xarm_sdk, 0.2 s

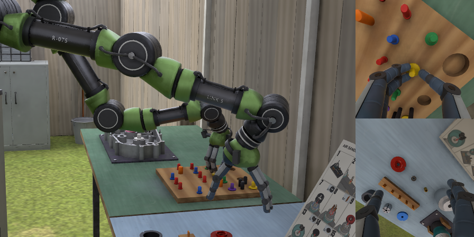R 707 -237 133, 0 -1 -100, 94 -34 0, 126, tips 0 -75 146, 12 74 147, -12 74 147. L 644 306 39, -6 -6 -100, 66 75 -8, 14, tips 0 16 145, 12 -16 146, -12 -14 147. Base. Camera 668 -1392 567, -10 97 -20, 99 11 3
right.set_servo_cartesian([707.3, -236.9, 133.3, -180.0, 0.4, 70.2])
right.set_gripper_position(850)
right.move_thumb(0.0, -74.9, 145.6)
right.move_index(11.5, 73.6, 146.7)
right.move_middle(-11.5, 73.6, 146.7)
left.set_servo_cartesian([644.5, 305.7, 39.4, -175.4, -0.4, 138.9])
left.set_gripper_position(96)
left.move_thumb(0.0, 16.1, 145.3)
left.move_index(11.5, -16.3, 146.1)
left.move_middle(-11.5, -14.3, 146.6)
base.move(0.0, 0.0, 0.0)

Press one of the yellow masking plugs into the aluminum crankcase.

right.set_servo_cartesian([707.4, -237.1, 133.2, -180.0, 0.4, 70.2])
left.set_gripper_position(44)
left.move_thumb(0.0, 12.0, 145.3)
left.move_index(11.5, -12.4, 146.1)
left.move_middle(-11.5, -9.3, 146.6)
